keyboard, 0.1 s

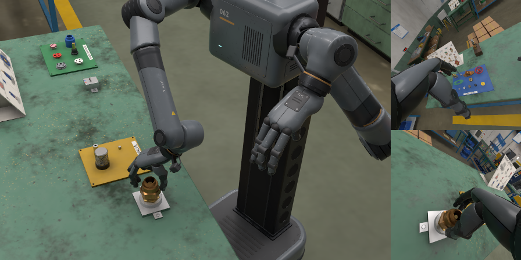R -107 1030 1033, 0 100 0, -96 0 27, 60, tips 17 9 124, 27 84 125, 6 85 125, -13 40 67. L 184 676 787, 0 100 0, 73 0 68, 96, tips 17 13 122, 29 -106 123, 6 -107 125, -18 -107 121. Base. Camera 1106, 1 63 78, 100 -2 0

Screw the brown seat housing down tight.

R> q2
